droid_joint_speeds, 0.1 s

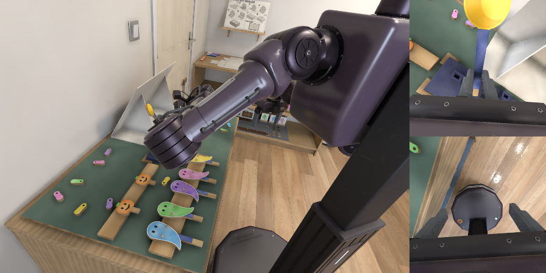R joints 0 0 -32 114 1 -114 31, 374 -37 914, 0 0 -100, 0 -100 0, 110. L joints -20 57 -12 125 10 -93 116, 398 426 936, 29 65 -70, 95 -13 28, 13. Torso joints 794. Base. Camera -296 553 1383, 75 -33 -57, -33 -94 11

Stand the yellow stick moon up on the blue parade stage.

[-0.01, 0.01, 0.00, -0.01, 0.00, 0.02, 0.00, 0.00, 1.30, 0.27, -1.30, -0.20, -1.04, -0.32, 0.95, 1.00, 0.005, 0.000, 0.000, 0.00]
